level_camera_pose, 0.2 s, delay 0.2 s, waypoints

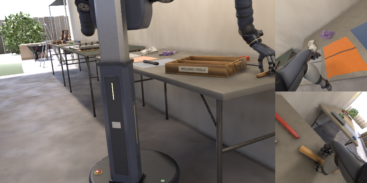R 600 264 1243, 0 100 0, 63 0 -78, 38, tips 15 20 125, 21 74 125, 4 74 126, -13 74 122, -28 76 109. L -187 63 2141, 0 100 0, -77 0 -64, 96, tips 15 12 123, 21 -106 124, 4 -106 125, -13 -107 122, -28 -104 102. Base. Camera 1086, -2 25 97, 100 8 0
R650566561500600500563500422038t500500500i500500500m500500500r500500500l500500500 L453516785500600500423500436096t500500500i500500500m500500500r500500500l500500500 B500500500

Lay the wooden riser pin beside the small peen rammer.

R650567561500600500563500422036t500503500i500497500m500496500r500497500l500497500 B500500501
